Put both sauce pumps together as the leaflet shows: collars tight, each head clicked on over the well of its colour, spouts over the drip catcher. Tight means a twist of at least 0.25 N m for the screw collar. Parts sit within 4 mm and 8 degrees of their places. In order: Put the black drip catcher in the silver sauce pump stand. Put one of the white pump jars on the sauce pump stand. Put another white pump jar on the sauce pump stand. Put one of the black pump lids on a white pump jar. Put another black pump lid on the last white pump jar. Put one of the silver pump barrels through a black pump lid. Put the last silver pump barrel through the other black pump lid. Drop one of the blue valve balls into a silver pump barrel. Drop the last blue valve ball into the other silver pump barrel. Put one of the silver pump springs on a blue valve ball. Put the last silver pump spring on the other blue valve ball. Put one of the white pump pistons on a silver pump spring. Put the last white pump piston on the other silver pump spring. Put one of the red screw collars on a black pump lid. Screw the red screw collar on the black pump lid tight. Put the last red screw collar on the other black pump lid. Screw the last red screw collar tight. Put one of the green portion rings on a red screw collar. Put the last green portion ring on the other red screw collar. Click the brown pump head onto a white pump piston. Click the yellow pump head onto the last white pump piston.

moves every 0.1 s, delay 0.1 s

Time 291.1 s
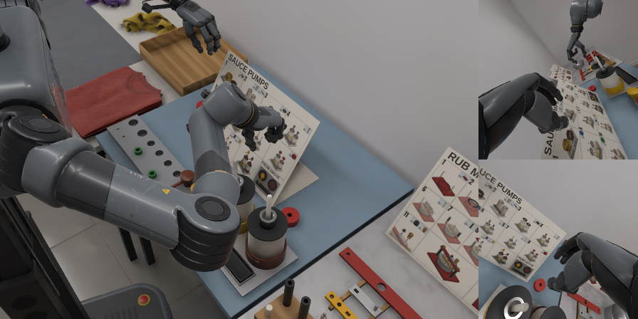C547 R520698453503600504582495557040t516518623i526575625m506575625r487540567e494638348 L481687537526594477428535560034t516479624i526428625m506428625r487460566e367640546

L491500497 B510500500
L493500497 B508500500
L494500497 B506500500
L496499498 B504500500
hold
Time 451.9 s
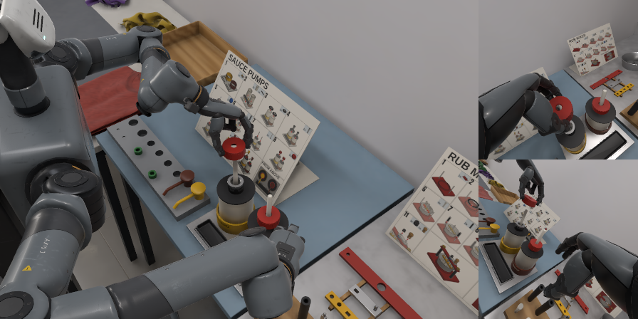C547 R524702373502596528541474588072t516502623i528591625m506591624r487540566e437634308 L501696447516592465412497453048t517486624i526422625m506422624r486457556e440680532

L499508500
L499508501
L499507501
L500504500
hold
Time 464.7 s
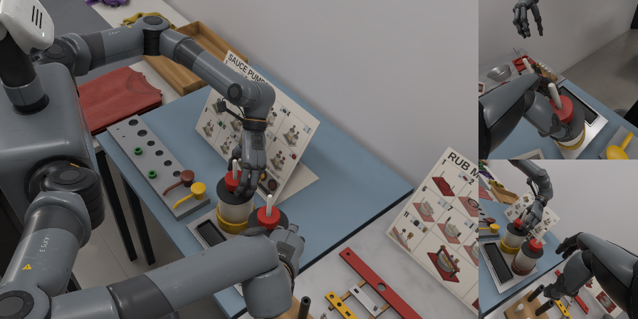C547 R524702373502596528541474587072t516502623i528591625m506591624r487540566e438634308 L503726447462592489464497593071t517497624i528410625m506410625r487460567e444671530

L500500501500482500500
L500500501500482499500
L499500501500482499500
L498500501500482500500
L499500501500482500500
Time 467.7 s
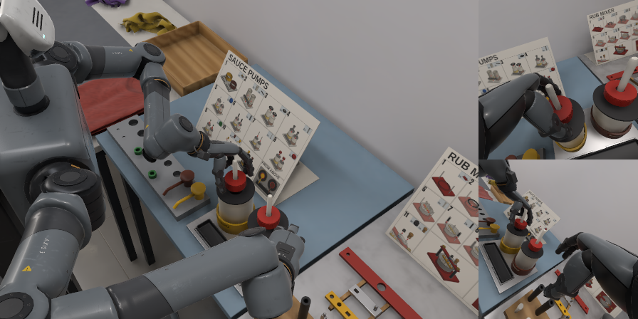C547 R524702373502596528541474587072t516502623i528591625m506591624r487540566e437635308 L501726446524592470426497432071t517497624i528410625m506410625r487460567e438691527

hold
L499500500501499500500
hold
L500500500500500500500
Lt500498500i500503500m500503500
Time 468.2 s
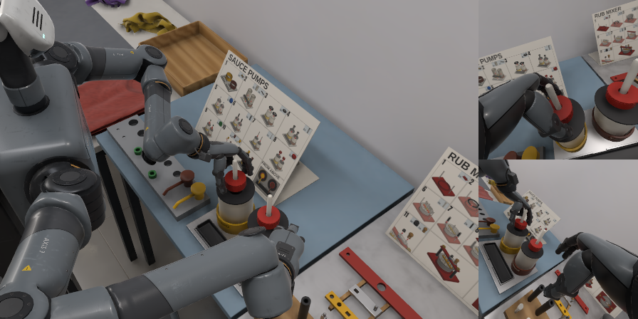C547 R524702373502596528541474587072t516502623i528591625m506591624r487540566e437635308 L501726446525593471429498430071t517497624i528410625m506410625r487460567e439692525

Lt500495500i500505500m500505500
hold
Lt500496500i500505500m500505500
Lt500496500i500505500m500505500
Lt500496500i500505500m500505500
Lt500496500i500505500m500505500
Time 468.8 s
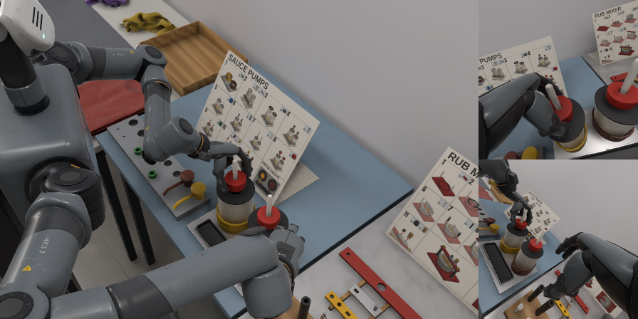C547 R524702373502596528541474587072t516502623i528591625m506591624r487540566e437635308 L501726446525592471429498430057t517491624i527418625m506418625r487460567e439692525

Lt500496500i500505500m500505500
Lt500496500i500505500m500506500
Lt500498500i500501500m500502499
Lt500492500i500503500m500503499r500500498
Lt501485498i500505499m500506498r500500497
Lt501484498i500507499m500507498
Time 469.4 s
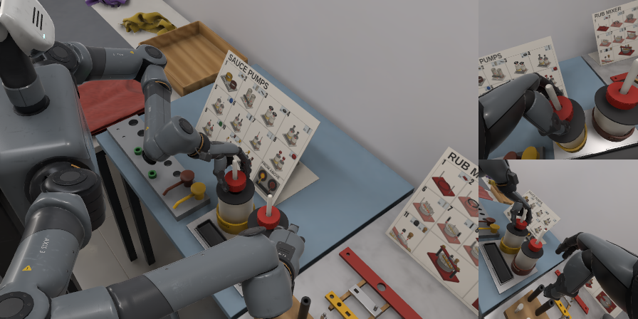C547 R524702373502596528541474587072t516502623i528591625m506591624r487540566e437635308 L501726446525592471429498430049t517487624i526422625m506421625r487460565e439692525

Lt501483498i499509499m500510498r500500497
L500499500r500500497
Lr500500497
Lr500500497
hold
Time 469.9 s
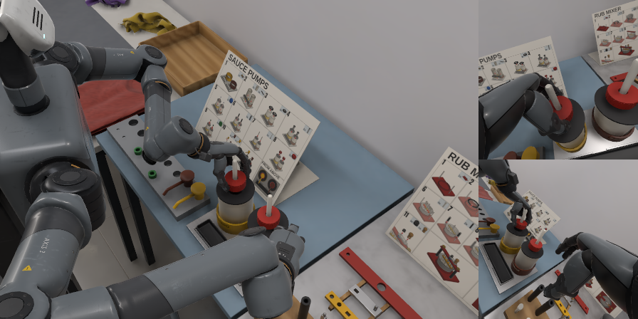C547 R524702373502596528541474587072t516502623i528591625m506591624r487540566e437635308 L501726446525593471429497430048t517487624i526423625m506422625r487460561e439692525

L500500500500503500500r500499497
L500501500500506500500
L500501501500510500500
L500501501500513500500r500499498e492490514
L500501501500514500500
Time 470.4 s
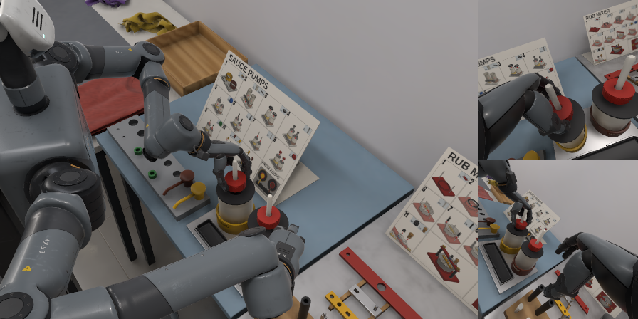C547 R524702373502596528541474587072t516502623i528591625m506591624r487540566e437635308 L501726446521593468420498440048t517487624i526423625m506422625r487458557e437690529

L500501501500514500500
L500501501500513500500
L500501501500513500500
L501501501499514500500
L501501501499514500500e491488511
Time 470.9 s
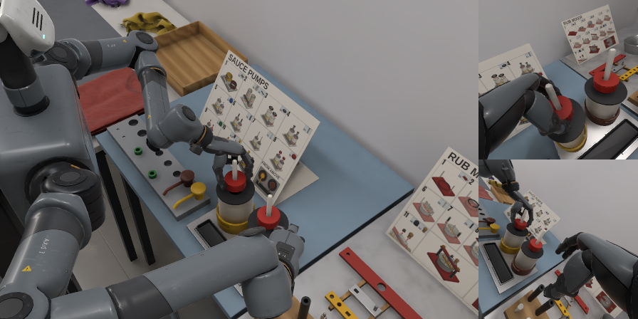C547 R524702373502596528541474587072t516502623i528591625m506591624r487540566e437635308 L501726446512592464407498463048t518487624i526423625m506422625r487458556e432686535

L501501501500514500500
L501501501500514500500
L501501501500514501500
L501501501500514500500
L501501501500514500500
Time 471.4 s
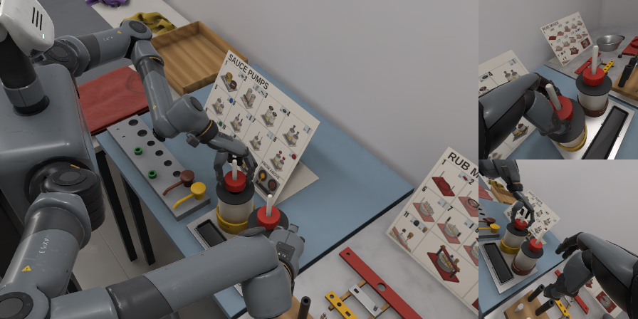C547 R524702373502596528541474587072t516502623i528591625m506591624r487540566e437635308 L502726447503593462401498488048t518487624i526423625m506422625r487458556e428680539

L501500502500513500500
L501501501500513500500t499483498r500499500
L502501501500514500500
L502501501500514500500
L502501501500514500500
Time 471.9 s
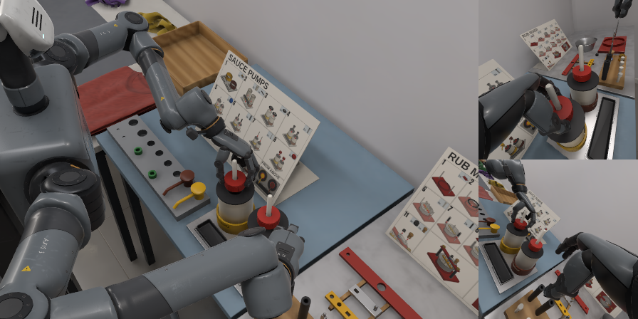C547 R523702373502596528541474587072t516502623i528591625m506591624r487540566e437635308 L502726447493593463401498513048t517487624i526423625m506422625r486457556e427674542

L502501501500514501500
L501501501500514501500e505481501
L501501501500513500500
L501501501500513500500
L501501501500514500500
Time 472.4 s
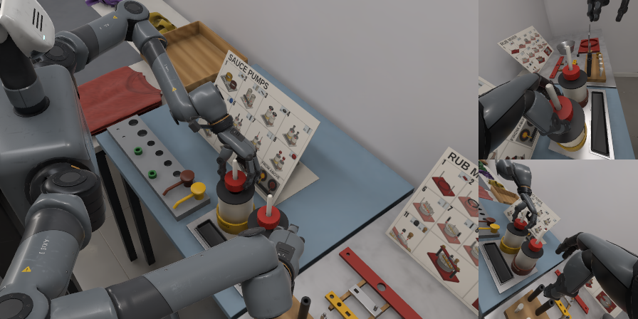C547 R524702373502596528541474587072t516502623i528591625m506591624r487540566e437635308 L502726447484592465407498535048t517487624i526423625m506422625r486457556e429667542

L501502501500514500500
L501502501500514500500
L501502500501514501500
L501502500501514501500
L501502500500514500500
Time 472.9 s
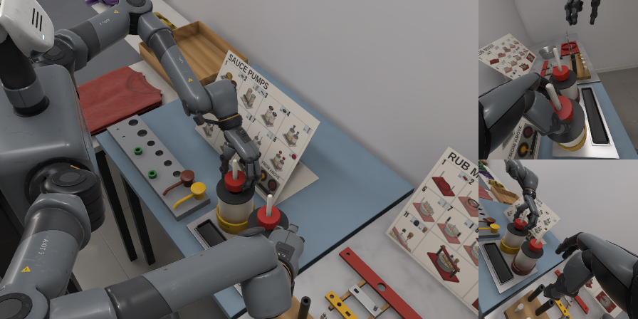C547 R523702373502596528541474587072t516502623i528591625m506591624r487540566e437635308 L503726447475592471420497560048t517487624i526423625m506422625r486457556e434660539

L501502500500514500500
L501502500500514500500
L501502500500514501500
L502502501501514501500e510505492
L501502500501514500500
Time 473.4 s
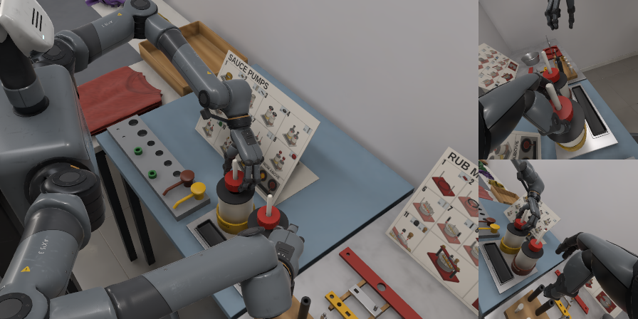C547 R523702373502596528541474587072t516502623i528591625m506591624r487540566e437635308 L503726447469592477436498577048t517487624i526423625m506422625r486457556e438662537

L501502500500514500500
L501502500500514501500
L501502500500514501500
L501502500500515500500
L501502500500515500500
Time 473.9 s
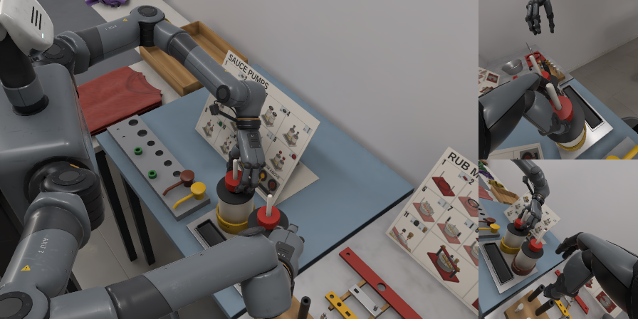C547 R523702373502596528541474587072t516502623i528591625m506591624r487540566e437634308 L503726447464592486458498591048t517487624i526423625m506422625r486457556e443666532

L501501500500514500500
L501501500501514500500
L501501500501514500500
L501501500500514500500e512501486
L500501500500514501500
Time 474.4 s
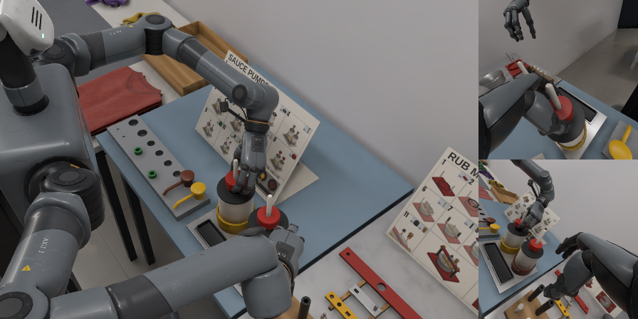C547 R523702373502596528541474587072t516502623i528591625m506591624r487540566e437634308 L504726447462593496485498599048t517487624i526423625m506422625r486457556e449669525

L500501500501515501500
L500501499501514500500
L500501499500514500500
L500501500500511500500
L501500500500508500500
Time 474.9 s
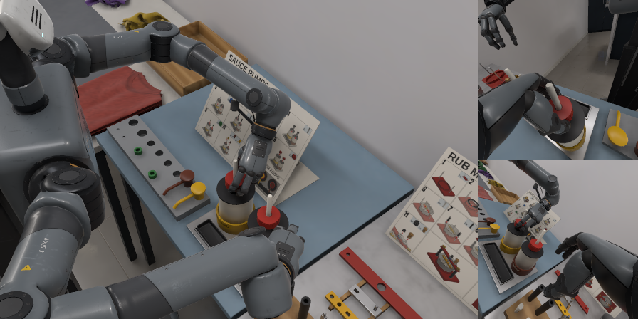C547 R523702373502596528541474587072t516502623i528591625m506591624r487540566e438634308 L504726446462592505508498600048t517487624i526423625m506422625r486457556e454670519

hold
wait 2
L500501500t499487498i500506499m500506499
L500501500500501500500t500496500i500502500m500502500
Lt500501500i500499500m500499500
Lt500501500i500499500m500499500
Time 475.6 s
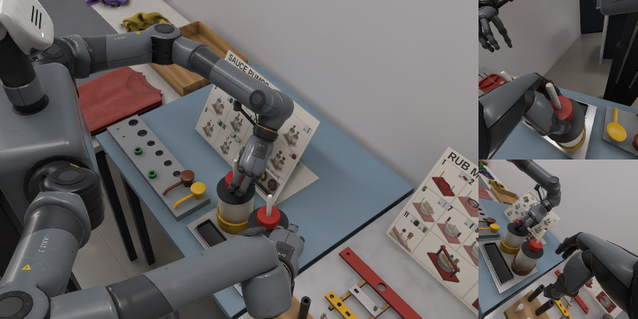C547 R523702373502596528541474587072t516502623i528591625m506591624r487540566e438634308 L504726446462592507513498599051t517488624i526422625m506421625r486457556e455670517

Lt500502500i500498500m500498500
Lt500502500i500498500m500498500
Lt500505500i501493500m500494500r500501502
Lt500508500i501489500m500490500r500501505
Lt500506500i501491500r500501505
Lr500501505
Li500499500r500501505
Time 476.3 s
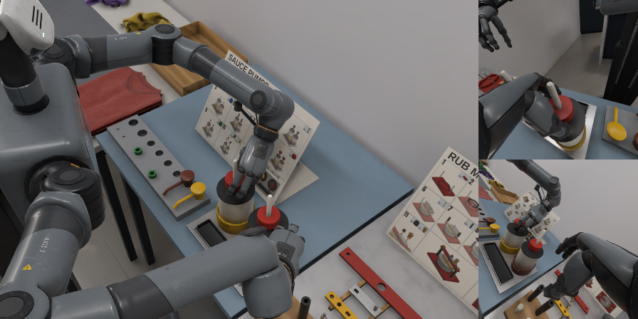C547 R524702373502596528541474587072t516502623i528591625m506591624r487540566e438634308 L504726447462592507513498599069t517496624i527410625m506410625r487458561e455670517

Lr500501504
Lr500501503
hold
hold
L500500500500496500500
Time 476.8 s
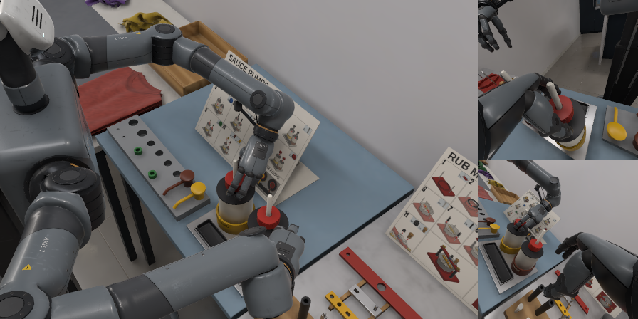C547 R524702373502596528541474587072t516502623i528591625m506591624r487540566e438634308 L504726446462592507513498599071t517497624i528410625m506410625r487460566e455670517

L500500501500492500500
L500500502500487500500
L500500502500483500500e489495518
L499500502500482500500
L499499502500481500500
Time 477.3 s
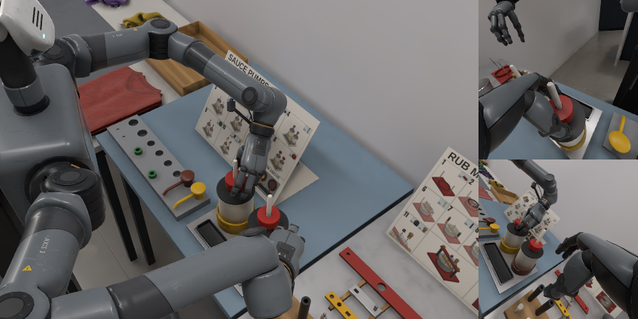C547 R524702373502596528541474587072t516502623i528591625m506591624r487540566e437635308 L504727447462592498489497599071t517497624i528410625m506410625r487460566e450669524

L500499501500481500500
L499501501500482500500
L499501501500482500500
L499501502500482500500
L500500502500482500500e487489513
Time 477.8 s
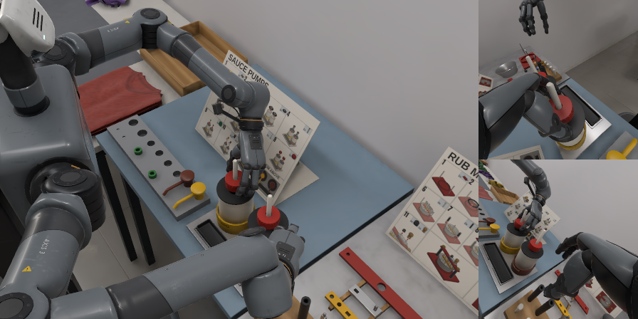C547 R524702373502596528541474587072t516502623i528591625m506591624r487540566e437635308 L503727447464592486456497590071t517497624i528410625m506410625r487460566e443666532

L499500501500482500500
L499499501500481499500
L499500501500481499500
L499499501500482500500
L499500501500482500500
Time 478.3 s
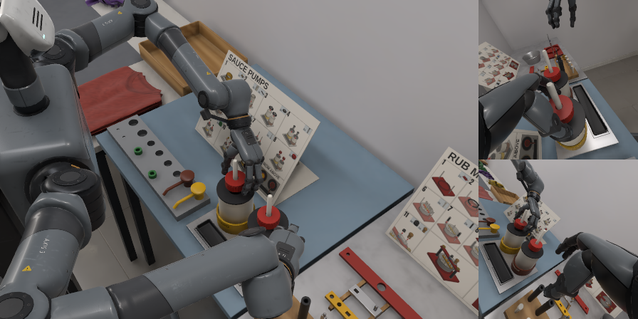C547 R524702373502596528541474587072t516502623i528591625m506591624r487540566e437635308 L503726447472592475428497570071t517497624i528410625m506410625r487460566e437660538

L499500501500482500500
L498500500500482500500e492497506
L498500500500482500500
L498500500499482500500
L499500501499481500500
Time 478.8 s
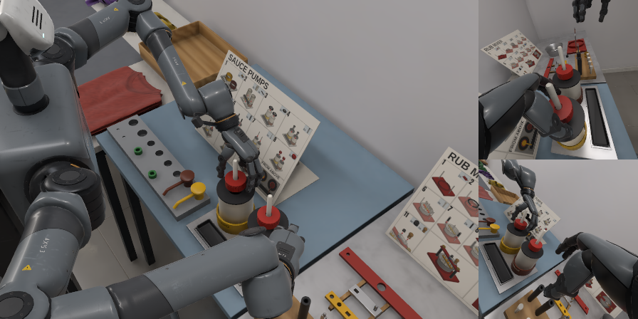C547 R524702373502596528541474587072t516502623i528591625m506591624r487540566e437634308 L502726447481592467409497542071t517497624i528410625m506410625r487460566e432661541

L500500501500481500500
L499500501500482500500
L499500500500482499500e496516500
L499500500500481499500
L499500499500481500500
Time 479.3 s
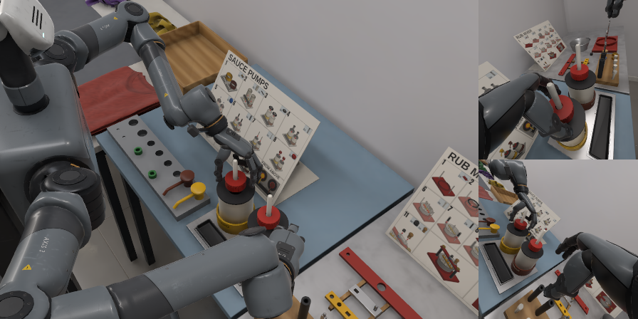C547 R524702373502596528541474587072t516502623i528591625m506591624r487540566e437634308 L502726448493593463401497512071t517497624i528410625m506410625r487460566e429668542

L499500499500482500500
L498500499500482500500
L499500500500482500500
L499500500500482500500e509511492
L499500499500482500500
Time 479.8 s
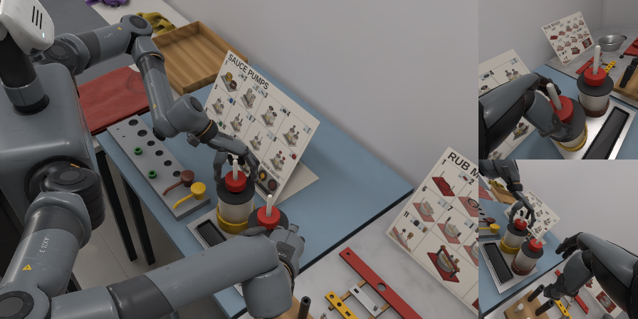C547 R524702373502596528541474587072t516502623i528591625m506591624r487540566e437634308 L502726447507592462403497475071t517497624i528410625m506410625r487460566e431678538

L499500499500482500500
L499499499501482500500
L498500500501482500500
L498501499500482500500e514509485
L499501499500482500500
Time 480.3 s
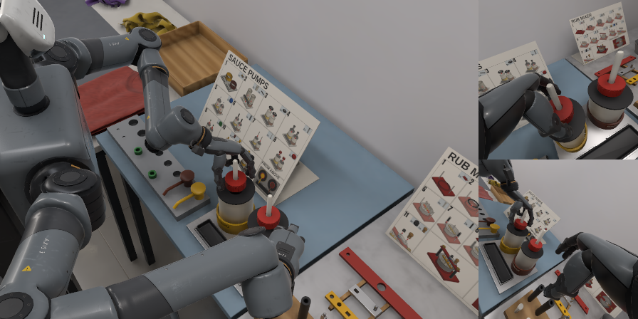C547 R524702373502596528541474588072t516502623i528591625m506591624r487540566e437635308 L501726447520592467417497444071t517497624i528410625m506410625r487460566e437684532

L500500499501485500500
L499500499501488500500
L499500499500491500500
L500500500500494500500
hold
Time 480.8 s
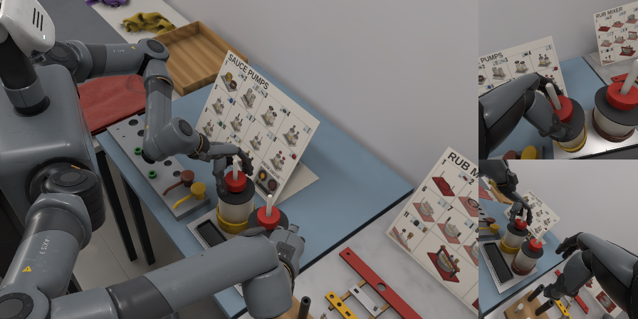C547 R524702373502596528541474587072t516502623i528591625m506591624r487540566e437635308 L501726446526592472430498428071t517497624i528410625m506410625r487460566e441688526

hold
Lt500498500i500502500m500503500
Lt500496500i500504500m500505500
hold
Lt500496500i500504500m500505500
Lt500496500i500504500m500505500
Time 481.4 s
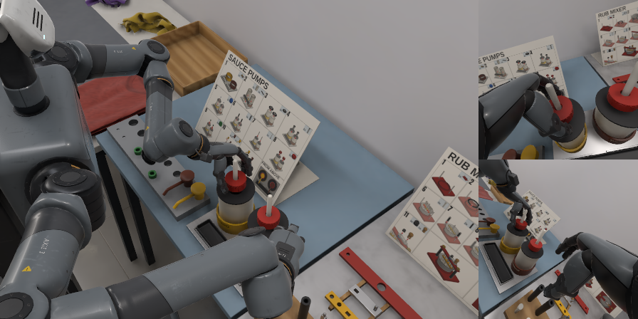C547 R524702373502596528541474587072t516502623i528591625m506591624r487540566e437635308 L501726446526592472431498428062t517493624i527414625m506415625r487460566e442688525

Li500504500m500505500
Lt500496500i500504500m500506500
Lt500496500i500504500m500506500
Lt500496500i500505500m500506500
Lt499501500i500505500m500500499
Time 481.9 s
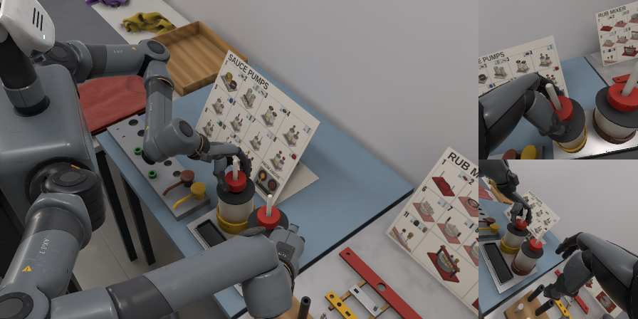C547 R524702373502596528541474587072t516502623i528591625m506591624r487540566e437635308 L501726446526592472431498428052t517489624i527420625m506422625r487460566e442688525

Li500505500m500500499
Lt500498500i500501500m500503499
Lt501490499i500503499m500506499r500500499
Lt501484498i500505499m500508498r500500497
Lt501483498i499507499m500509498
Lt501483498i499508499m500510498r500500497
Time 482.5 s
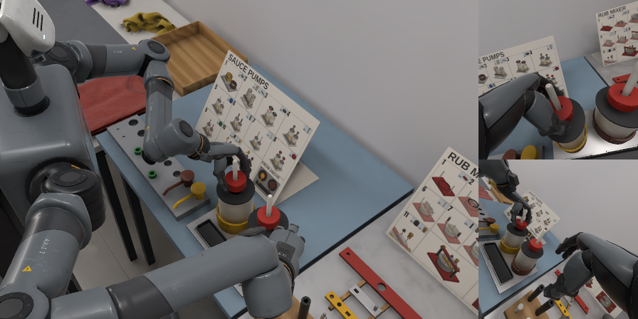C547 R524702373502596528541474587072t516502623i528591625m506591624r487540566e437635308 L501726446526592472431498428049t517488624i526422625m506422624r487460565e442688525

L500500500500503500500r500500497
L500500500500506500500
L500500501500509500500r500500497
L500501501500512500500
L501501501500514500500r500499497e490489514
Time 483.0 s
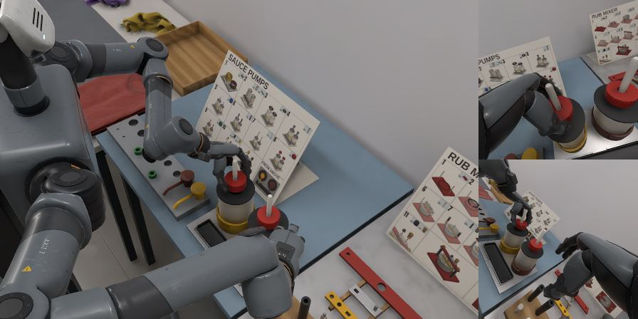C547 R524702373502596528541474587072t516502623i528591625m506591624r487540566e437635308 L501726446523593470424498435048t517488624i526423625m506423624r487460560e439686529

L501501501500514501500
L501501501499513501500
L500501501499513500500r500499499
L500501501500514500500
L501501501500514500500
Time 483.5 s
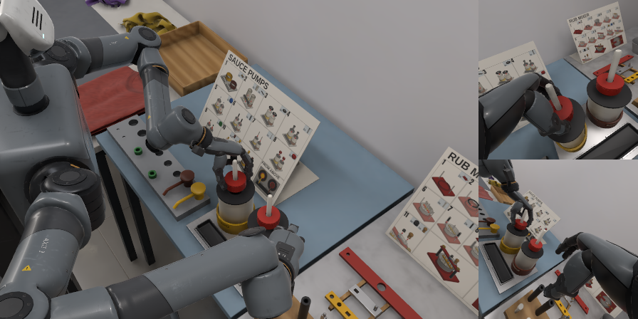C547 R524702373502596528541474587072t516502623i528591625m506591624r487540566e437635308 L501726447515592465410498456048t518488624i526423625m506423624r487458557e434681535

L501501501500514500500
L501501501499513500500e492489509
L501501501499513500500
L501501501500513500500
L501501501500513500500
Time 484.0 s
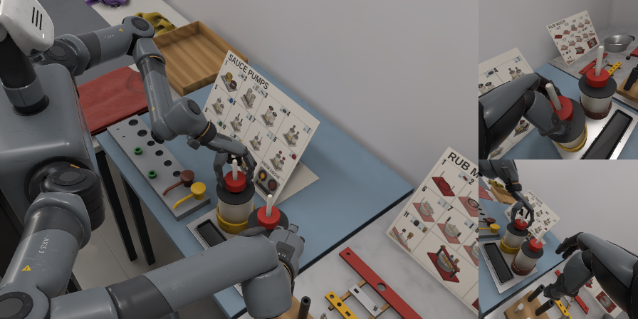C547 R523702373502596528541474587072t516502623i528591625m506591624r487540566e437634308 L502726447507592462403498477048t518488624i526423625m506423624r487458557e431677539

L501501501500514501500
L501501501500514501500
L501501501500513500500
L501501501500513500500
L501501501500513500500t499483498r500499499
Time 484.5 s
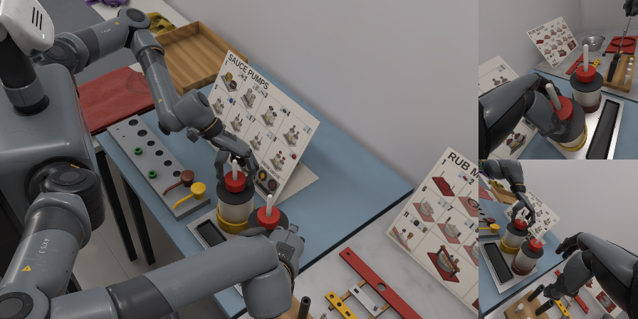C547 R524702373502596528541474587072t516502623i528591625m506591624r487540566e437634308 L502726447497592462400498502048t518488624i526423625m506423624r487458557e429672541

L501501501500513500500
L501501501500514501500
L501501501500514501500e505483499
L501501501500513500500
L501502501500513500500
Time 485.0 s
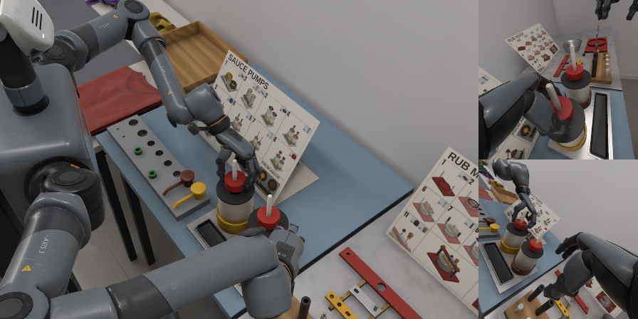C547 R524702373502596528541474587072t516502623i528591625m506591624r487540566e437634308 L502726447486592464405498530048t517488624i526423625m506423624r486457556e430664542

L501502501500514501500
L501501500500514501500
L501501500501513500500
Re500500501 L501501501501513500500e510484493
L501501501500513500500
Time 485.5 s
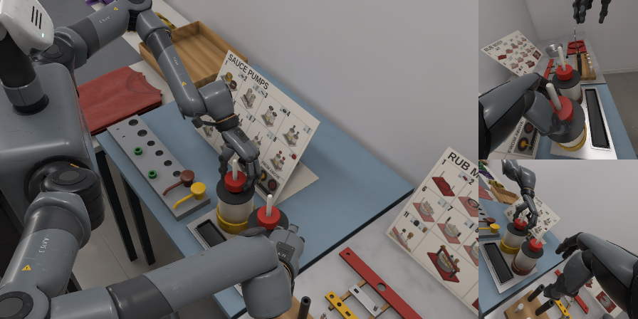C547 R523702373502596528541474587072t516502623i528591625m506591624r487540566e438634308 L502726447479592468414498550048t517488624i526423625m506423624r486457556e433657540

L501501501500513500500
L501501501500514501500
L501501501501514501500
L501501500501514500500
L501501500500514500500
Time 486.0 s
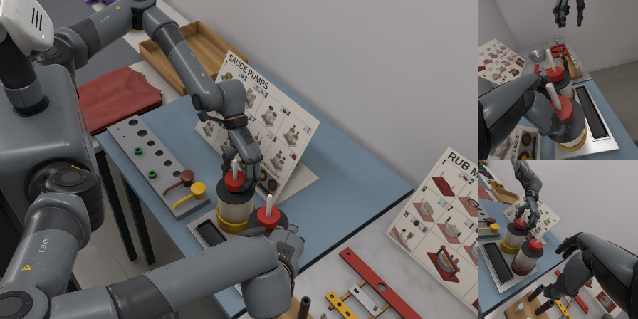C547 R523702373502596528541474587072t516502623i528591625m506591624r487540566e437634308 L503726447471593475430498572048t517488624i526423625m506423624r486457556e438656536

L501501501500514501500
L501501500500514501500
L501501500500514500500
L501501500500514500500
L501501500501514500500e511504490
